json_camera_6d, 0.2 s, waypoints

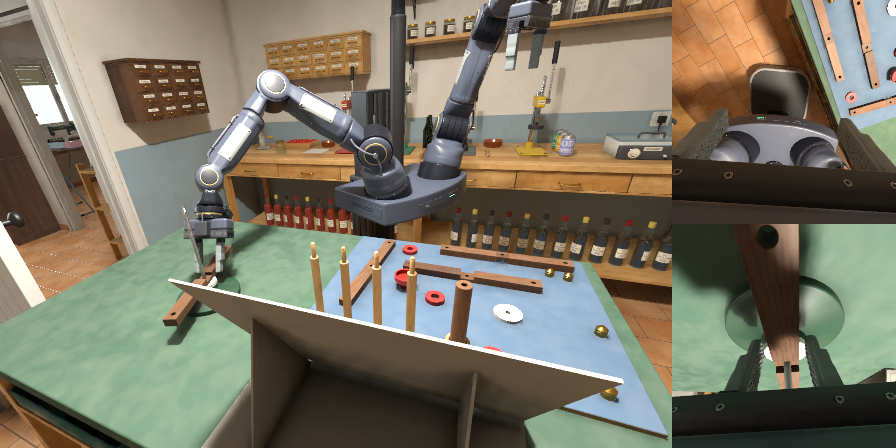R -317 110 772, 3 100 -9, 100 -4 -9, 41. L 453 -388 746, 7 91 42, -79 31 -53, 110. Base. Camera 459, -7 -91 -42
{"right": {"position": [-0.317, 0.110, 0.772], "rotation": [0.088, 0.082, 0.993, 0.996, -0.041, -0.085], "gripper": 0.041}, "left": {"position": [0.453, -0.388, 0.746], "rotation": [0.608, 0.291, -0.739, -0.791, 0.307, -0.530], "gripper": 0.110}, "base": [0.000, 0.000, 0.000]}

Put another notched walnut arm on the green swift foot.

{"right": {"position": [-0.318, 0.097, 0.773], "rotation": [0.088, 0.083, 0.993, 0.996, -0.041, -0.085], "gripper": 0.041}, "left": {"position": [0.453, -0.388, 0.746], "rotation": [0.608, 0.292, -0.738, -0.791, 0.306, -0.530], "gripper": 0.110}, "base": [0.000, 0.000, 0.000]}
